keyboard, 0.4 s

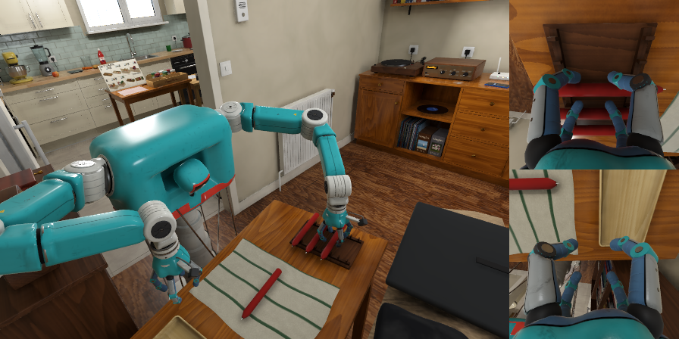R -246 590 448, 0 100 0, -99 0 -12, 63, tips 0 -38 123, 38 0 123, 0 38 123, -38 0 123. L 209 720 703, 1 100 0, 13 0 -99, 55, tips 0 35 123, 34 0 123, 0 -34 123, -34 0 123. Base. Camera 758, -5 51 86, 100 10 0

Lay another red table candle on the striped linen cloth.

L> f7 x2 thumb 0 -2 0 index -2 0 0 middle 0 2 0 ring 2 0 0
